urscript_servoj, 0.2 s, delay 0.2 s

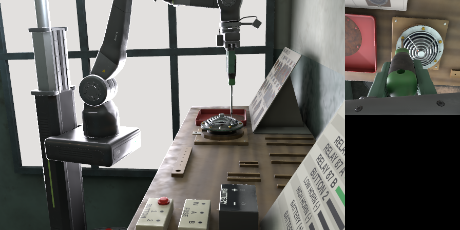R joints -8 29 68 0 82 -14, 580 6 224, 0 0 -100, 37 -93 0, 31. Torso joints 424. Base. Camera 893 -1253 378, -38 90 -23, 92 38 -4
servoj([-0.1358, 0.5051, 1.1949, 0.0034, 1.4398, -0.2416])
rq_move(182)
set_torso([0.424])
set_base([0.000, 0.000, 0.0000])

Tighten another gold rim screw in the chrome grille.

servoj([-0.1311, 0.5089, 1.1892, -0.0009, 1.4391, -1.1342])
rq_move(205)
set_base([0.000, 0.000, -0.0001])
